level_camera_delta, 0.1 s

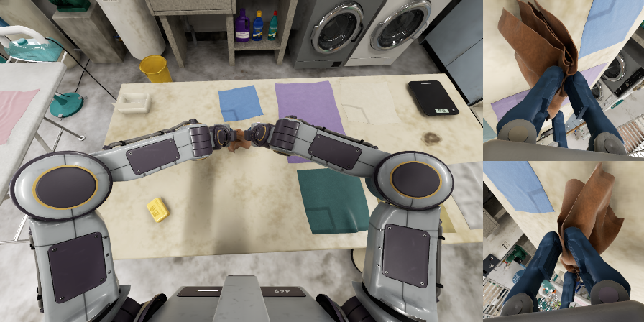R 37 515 310, -25 79 55, 2 57 -82, 3. L -45 516 308, 23 79 56, -1 -58 82, 3. Base. Head 0 69. Camera 1481, 0 93 36, 100 0 0

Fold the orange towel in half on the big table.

R500513494508500500502 L500513494508500500497 B500500500
